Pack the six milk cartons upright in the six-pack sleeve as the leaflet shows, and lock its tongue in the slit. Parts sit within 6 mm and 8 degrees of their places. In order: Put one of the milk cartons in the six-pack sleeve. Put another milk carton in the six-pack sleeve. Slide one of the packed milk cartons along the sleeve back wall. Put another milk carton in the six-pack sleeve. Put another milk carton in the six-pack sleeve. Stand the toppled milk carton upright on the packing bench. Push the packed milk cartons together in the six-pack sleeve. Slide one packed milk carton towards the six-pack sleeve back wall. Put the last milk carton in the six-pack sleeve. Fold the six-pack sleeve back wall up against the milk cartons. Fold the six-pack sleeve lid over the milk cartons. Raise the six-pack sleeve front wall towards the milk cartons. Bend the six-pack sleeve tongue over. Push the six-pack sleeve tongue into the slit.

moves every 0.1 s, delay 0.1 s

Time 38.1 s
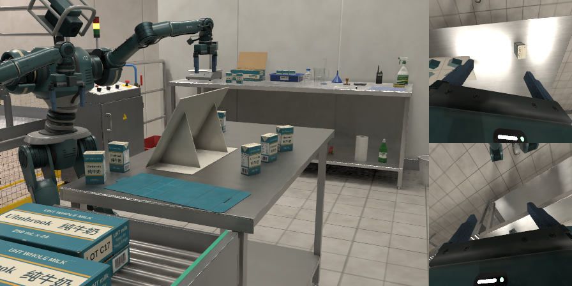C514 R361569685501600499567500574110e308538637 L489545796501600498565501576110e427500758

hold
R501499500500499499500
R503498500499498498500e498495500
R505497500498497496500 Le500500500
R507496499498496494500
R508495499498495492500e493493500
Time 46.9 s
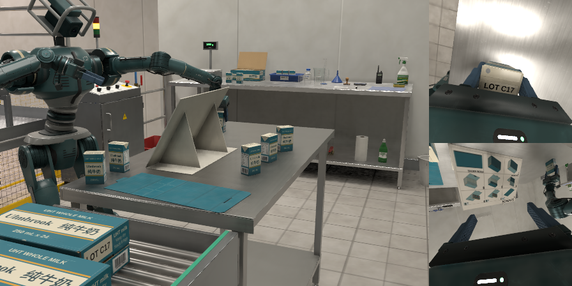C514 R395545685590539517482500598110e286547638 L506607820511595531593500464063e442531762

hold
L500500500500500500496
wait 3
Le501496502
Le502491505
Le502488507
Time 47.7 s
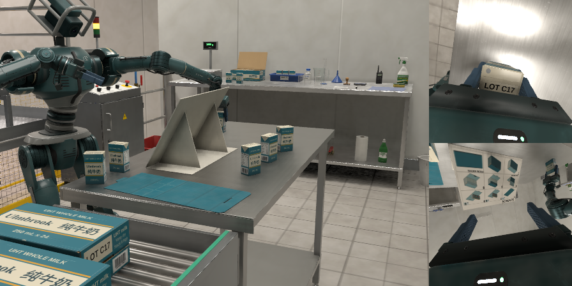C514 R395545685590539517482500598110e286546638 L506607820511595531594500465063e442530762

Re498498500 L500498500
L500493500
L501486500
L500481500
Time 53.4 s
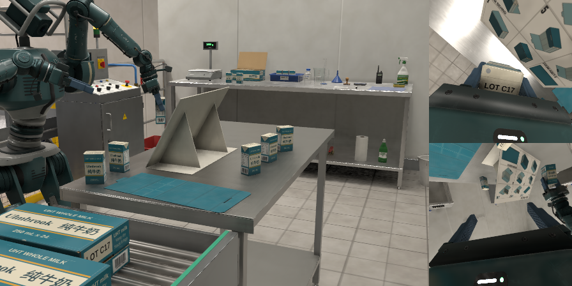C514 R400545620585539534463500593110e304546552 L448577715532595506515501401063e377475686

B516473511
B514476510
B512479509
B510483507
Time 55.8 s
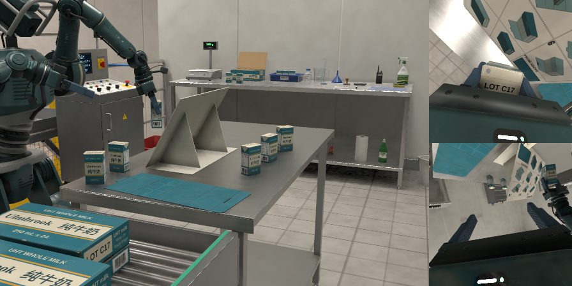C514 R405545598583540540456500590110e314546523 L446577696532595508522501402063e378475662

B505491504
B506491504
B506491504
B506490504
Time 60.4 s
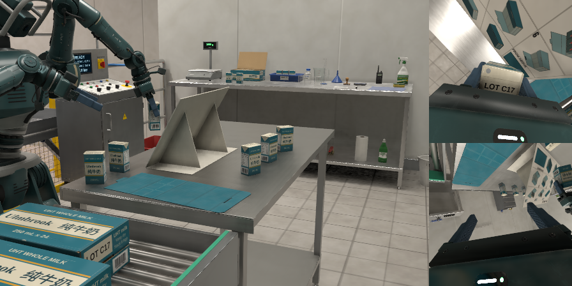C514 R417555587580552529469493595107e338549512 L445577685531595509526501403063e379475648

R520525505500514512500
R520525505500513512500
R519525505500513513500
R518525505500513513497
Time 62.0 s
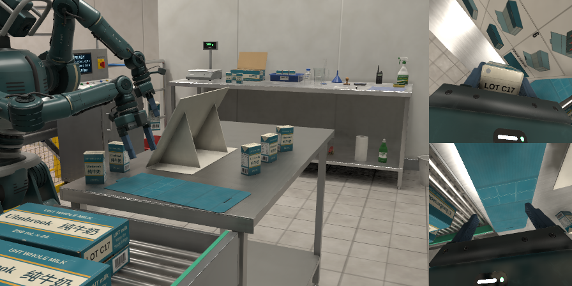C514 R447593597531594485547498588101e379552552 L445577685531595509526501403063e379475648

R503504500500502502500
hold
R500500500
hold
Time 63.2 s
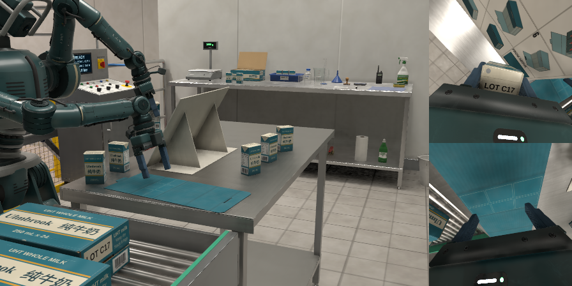C514 R458612598528595484550500587101e381558563 L445577685531595509526501403063e379475648

R507523498
R503513499
hold
hold
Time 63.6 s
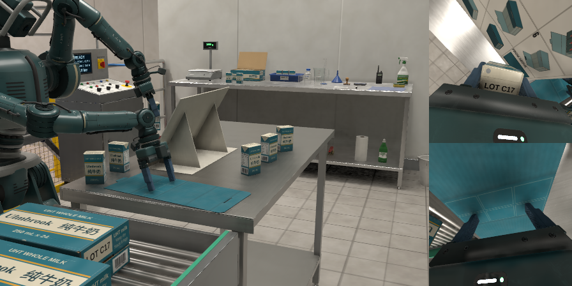C514 R460618597529594484550499587101e381560566 L445577685531595509526501403063e379475648

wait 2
R500501500
hold
R499502500
R499503500
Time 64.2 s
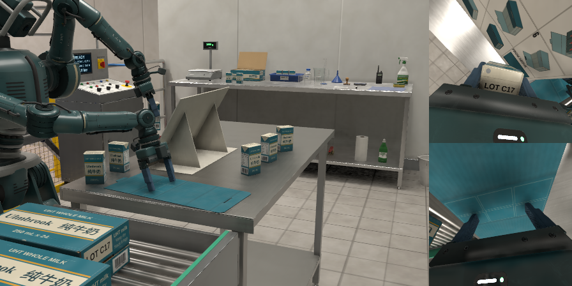C514 R460618597529594484550499587101e381560566 L445577685531595509526501403063e379475648

R500503499
R500503499
R500500500
hold
hold
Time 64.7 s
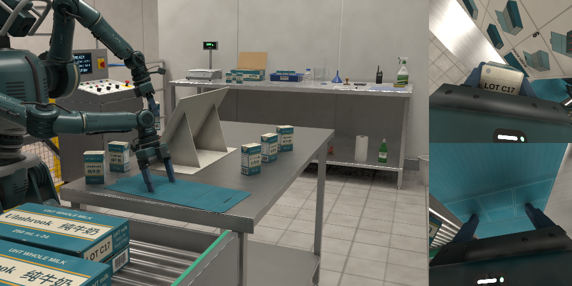C514 R460619597529594484550500587101e381560566 L445577685531595509526501403063e379475648

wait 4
R500501499
R500502498500499500500
R499504497
R498504495500499500500
R497504493500498500500
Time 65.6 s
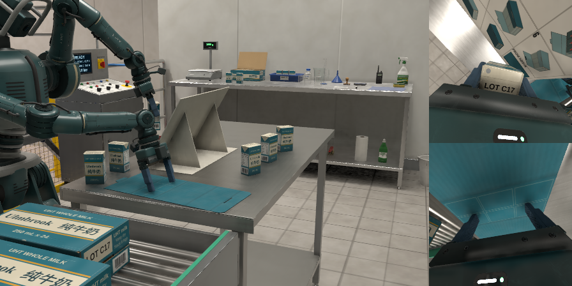C514 R459619597529594484549500587101e381560565 L445577685531595509526501403063e379475648

R497504492
R496504492501498500500
R496504491501498500500
R497504491501498500500
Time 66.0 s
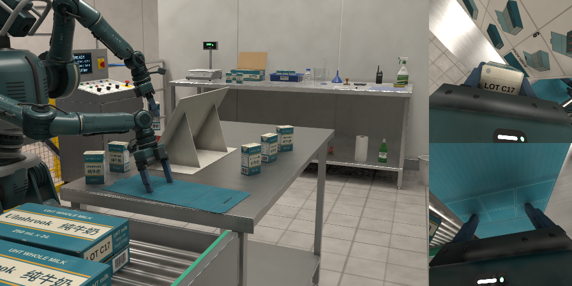C514 R458619594530594485546499589101e380561561 L445577685531595509526501403063e379475648

R497504491500498500500
R497504491500498500500
R497503491501498500500
R497504491501498501500
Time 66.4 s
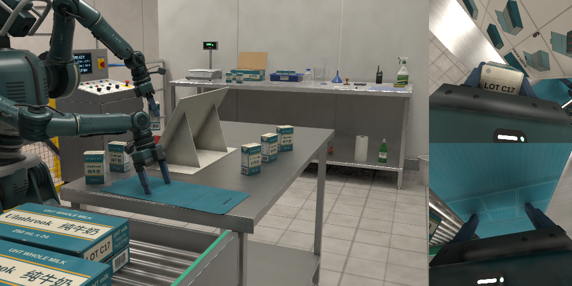C514 R457619591530594486543499590101e379561558 L445577685531595509526501403063e379475648

R497504492500498500500
R497504492500498500500
R497503492
R498503494501499500500
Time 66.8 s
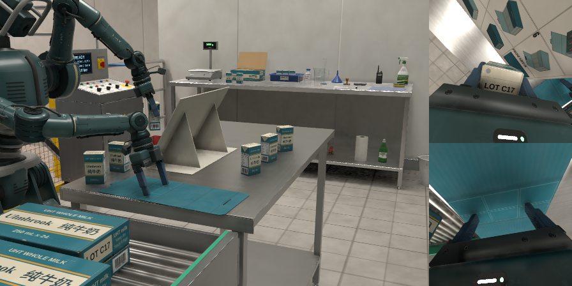C514 R456619588530594487541500591101e377561555 L445577685531595509526501403063e379475648

R498504495
R499504497500499500500
hold
hold
hold
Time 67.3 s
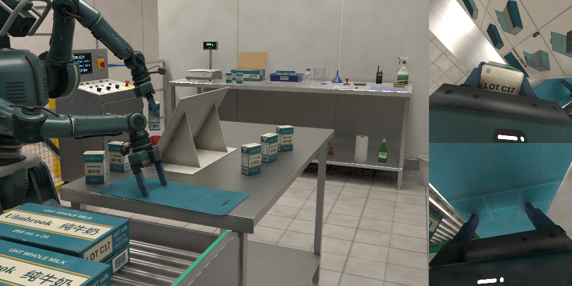C514 R455619587531594487540499592101e377561554 L445577685531595509526501403063e379475648

hold
R499504498
R499504497501498500500
R498504496
R498504496500498500500
R498504496
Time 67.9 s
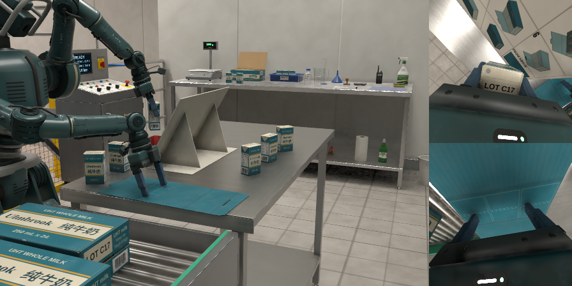C514 R455619587531594488538499592100e376561552 L445577685531595509526501403063e379475648

R498504496501498501500
R498504496501498501500
R498504496500498500500
R499504496
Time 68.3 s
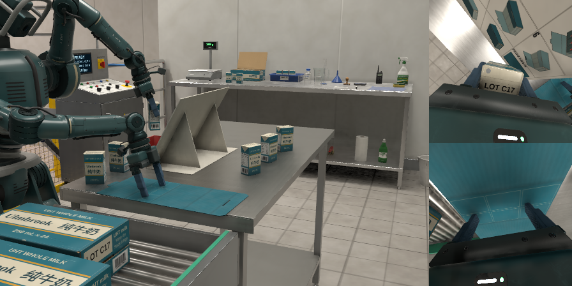C514 R454619586531594489536499593101e376561551 L445577685531595509526501403063e379475648

R499504497501499500500
R499504497
R499504498500499500500
hold
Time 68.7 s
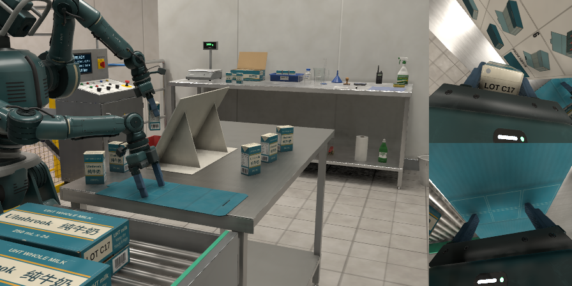C514 R454619585531594489535499594100e375561550 L445577685531595509526501403063e379475648

hold
R498497499
R497488499
R496475501
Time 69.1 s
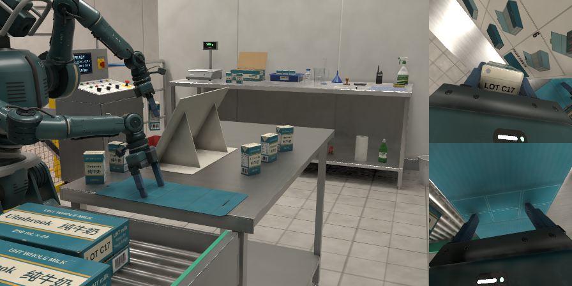C514 R453619585531594489534500594101e375561550 L445577685531595509526501403063e379475648

R494465504
R491459505500500501500
R488458507501499502495
R481463510501497503500
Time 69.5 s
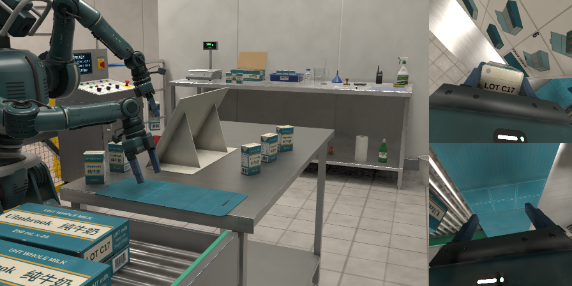C514 R450603586531595489534499594101e375553545 L445577685531595509526501403063e379475648

R473471514501495505490
R465480519501493507500
R459487523501491508494e497500495
R454490524501490509500
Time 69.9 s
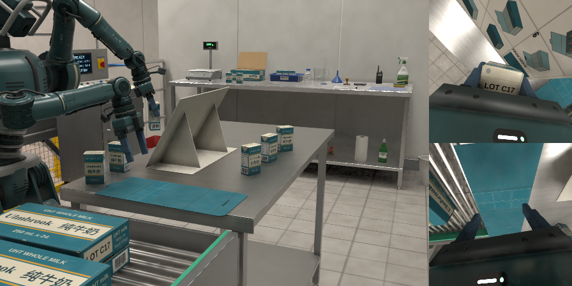C514 R438592593525597493526500597086e374550542 L445577685531595509526501403063e379476648

R453492525502489510494
R453492526502489510500e500494499
R454493525502490510496e501487499
R458494522502491509500e502481499
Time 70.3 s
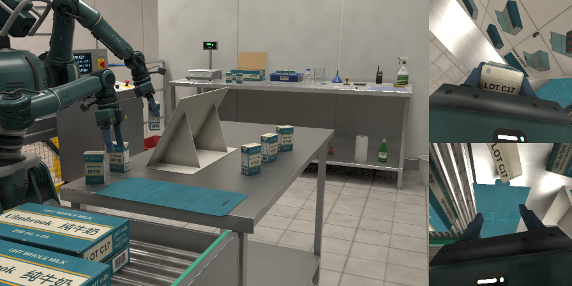C514 R421588601514599498512501599078e373549541 L446576685531595509526501403063e379476648

R464496519501492508500
R473496515501494507500
R481497511501496505500
R490499506501498503500
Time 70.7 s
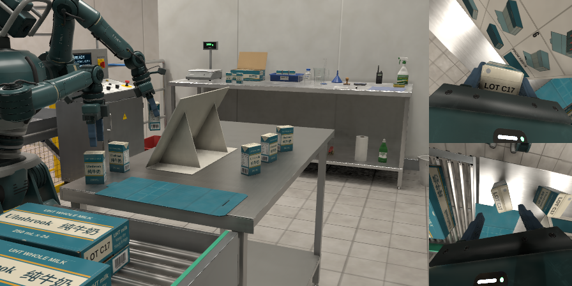C514 R404585609502600500500500600074e375544542 L445577685531595509526501403063e378476648

R496500502501499501503
hold
R500501499500500500497
hold
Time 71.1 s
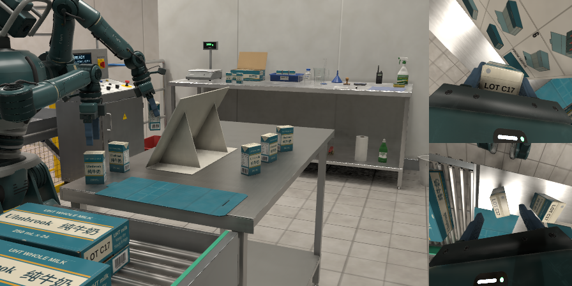C514 R403585610501600501499499600077e374544542 L445577685531595509526501403063e379476648

hold
R500500500
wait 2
R500507501
R500515501500500500493
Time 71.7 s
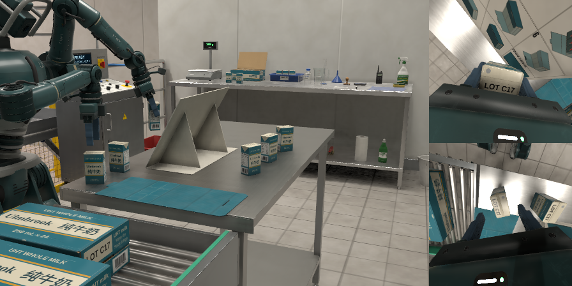C514 R403586610501600501499499600072e374544542 L445577685531595509526501403063e379476648

R500524500
R500528500500499500494
R500530500
R500529500499499499497
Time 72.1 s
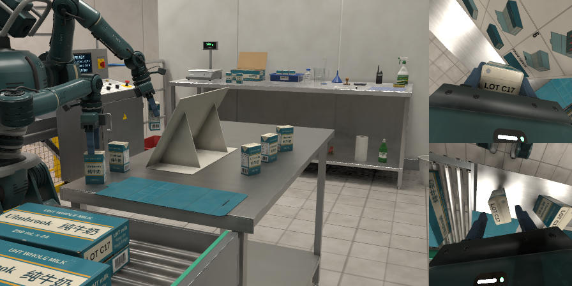C514 R403595610501600501498499600061e374549542 L445577685531595509526501403063e379476648

R500525501
R500519501
R500510500
R500503500
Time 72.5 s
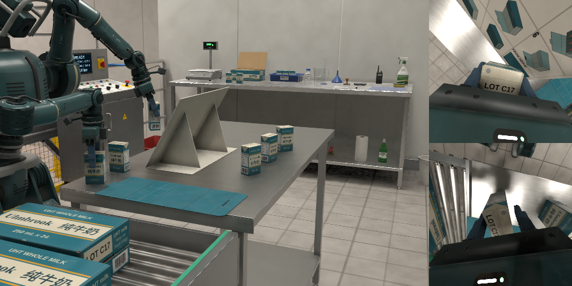C514 R403606611501600500498500600058e373554542 L445577685531595509526501403063e379476648

hold
hold
R500500500500500500496
hold
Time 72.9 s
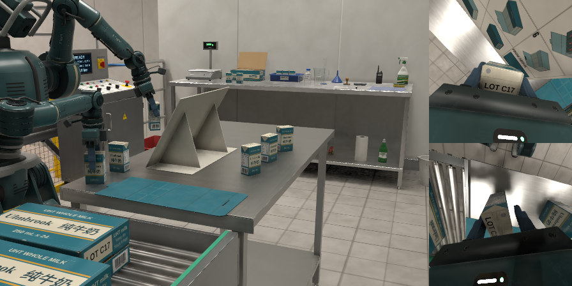C514 R403606611502600500498500600058e373554542 L445577685531595509526501403063e379476648

R500500500500500500496
hold
R500500500500500500496
hold
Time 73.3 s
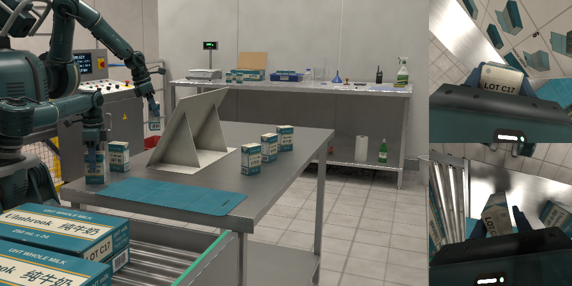C514 R403606611502600500498500600046e373554542 L445577685531595509526501403063e379476648

R500500500500500500496
hold
R499500500500500500496
hold
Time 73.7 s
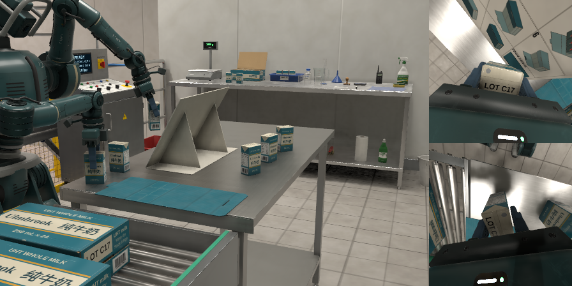C514 R403606611502600500498500600040e373554542 L445577685531595509526501403063e379476648

R500500500500500500496
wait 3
R500494500
R500488499
R500480499
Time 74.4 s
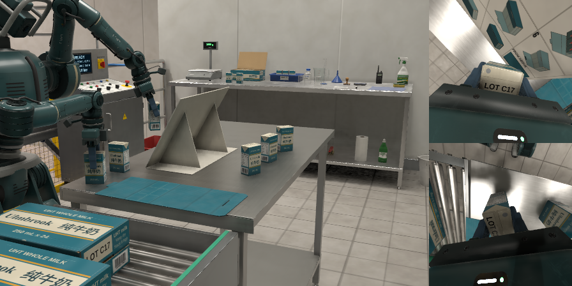C514 R403605611501600500498500600040e373553542 L446577685531595509526501403063e379476648

R500476499
R501476497500502500500
R501479495500505500500
R501484493500509500500
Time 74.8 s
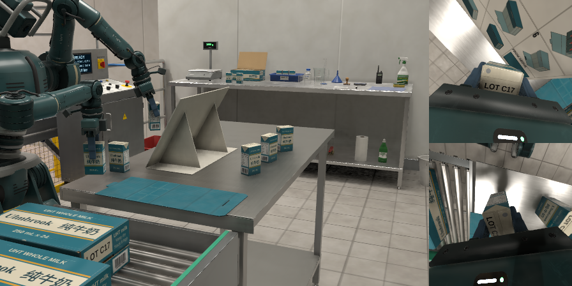C514 R403597610502600500499500600040e374550542 L445577685531595509526501403063e379476648

R501488491500512500500
R502493488500515500500
R503497487500517500500
R503498486500518500500
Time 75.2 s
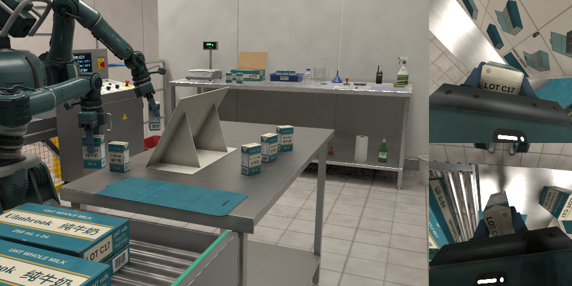C514 R404591606501600499518500598040e372547538 L445577685531595509526501403063e379476648

R503498486500518500500
R502499486500518500500
R502499486500518500500
R503498486500518500500
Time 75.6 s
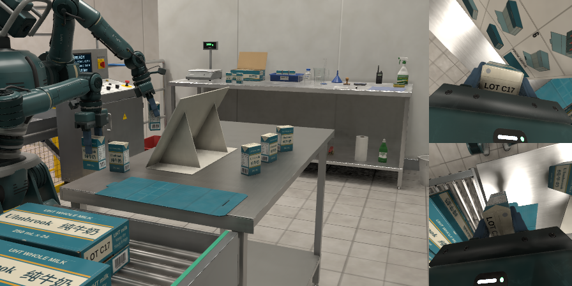C514 R405591600501600499544500590040e369547535 L445577685531595509526501403063e379476648

R503498486500518500500
R503498486500518500500
R503498486500518500500
R503498486500518500500
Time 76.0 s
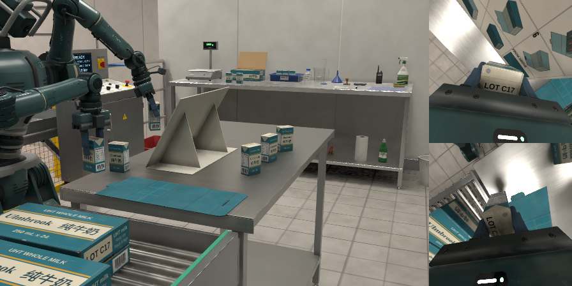C514 R407591595501600499564500577040e367547532 L446577685531595509526501403063e379476648

R503499486499518500500
R503499486499518500500
R503498486500518500500
R502498486500518499500
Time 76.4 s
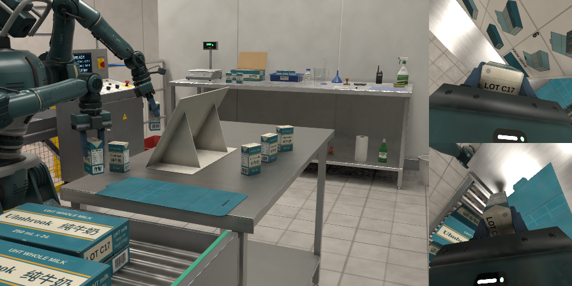C514 R409591588500600498584501555040e364547529 L446577685531595509526501403063e379476648

R502498486500517499500
R502498487500516500500
R503498488500516500500
R502499490500515500500
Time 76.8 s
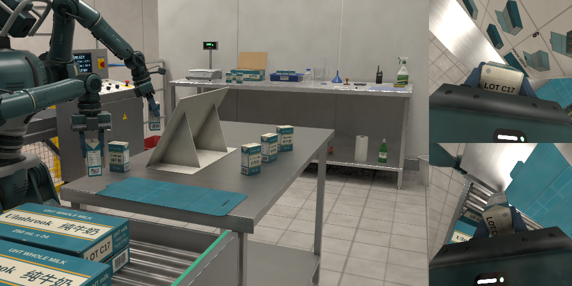C514 R410590583501600498594500535040e361547526 L445577685531595509526501403063e379476648

R502499490500513500500
R501498491500511500500
R501498493500509500500
R501499496500506500500
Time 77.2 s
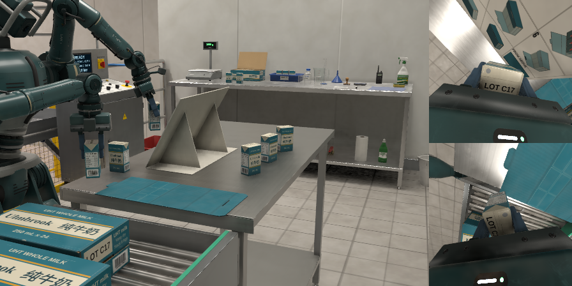C514 R411590579500600498599500514040e359547525 L445577685531595509526501403063e379476648

R501499497500504500500
R500499498500503500500
R500499499
hold
